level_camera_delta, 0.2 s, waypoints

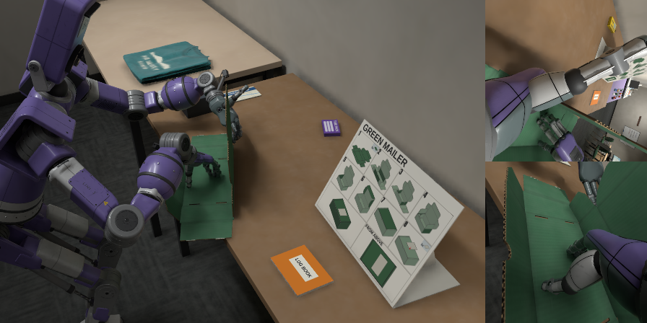R -205 1018 1365, -3 100 -5, 60 6 80, 74, tips 36 18 126, 21 105 124, 4 108 125, -13 107 122. L -110 897 1521, -3 -16 -99, -59 -80 14, 80, tips 123 -11 37, 21 -106 124, 4 -106 125, -11 -112 120. Base. Camera 1818, -4 57 82, 100 7 0

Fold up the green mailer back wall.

R499506498498500502467t506538488i500500500m499502501r500500500 L500501500500500501501t500500501i500500500m500500500r499506502 B500500500
